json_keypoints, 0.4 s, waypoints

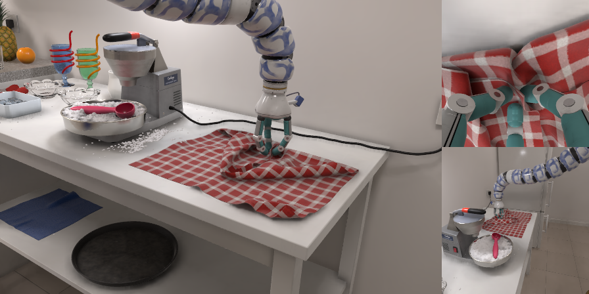R 758 -460 23, 0 0 -100, -76 -65 0, 11, tips 0 -12 147, 12 7 147, -13 7 147. Camera -137 -893 406, 78 51 -36, 56 -83 3
{"arm": {"points": [757.9, -460.3, 143.1, 770.1, -450.0, 23.2, 746.5, -470.1, 23.1], "thumb": [0.0, -11.9, 146.8], "index": [12.1, 7.3, 146.8], "middle": [-12.7, 7.0, 146.8]}}

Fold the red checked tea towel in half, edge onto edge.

{"arm": {"points": [758.0, -460.4, 143.0, 765.9, -453.6, 23.1, 750.7, -466.6, 23.0], "thumb": [0.0, -3.2, 146.0], "index": [3.8, 2.1, 146.3], "middle": [-4.8, 2.4, 146.0]}}
